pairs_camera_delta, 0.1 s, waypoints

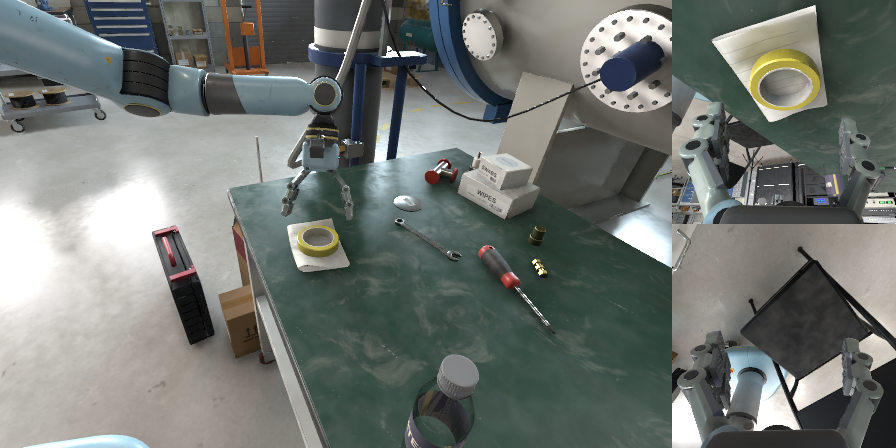R -134 468 14, -3 81 58, -35 53 -77, 104. L -37 -13 693, -6 98 17, 99 8 -7, 102. Camera 1222, 3 -81 -58

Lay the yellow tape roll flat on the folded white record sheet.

R: position x=+0 y=+0 z=+1 | L: position x=+1 y=-34 z=-20 rotation rx=-0.3 ry=+0.2 rz=-0.1
